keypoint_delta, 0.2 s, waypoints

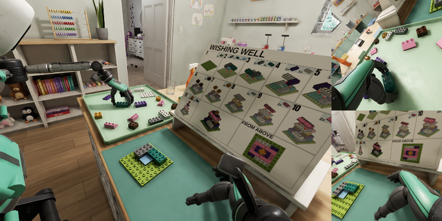R 109 329 233, -49 72 50, 72 0 70, 96, tips 15 -12 123, 21 106 124, 4 106 125, -13 107 122, -28 104 102. L -229 370 741, 0 100 1, -100 0 -3, 65, tips 15 -7 124, 24 -86 125, 6 -88 125, -10 -40 66, -21 -39 60. Camera 393, 2 48 88, 100 -4 0

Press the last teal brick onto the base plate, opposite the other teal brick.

R500500500 L500498500510501501491501500t500494500i500506500m500505500r500500500l501500500
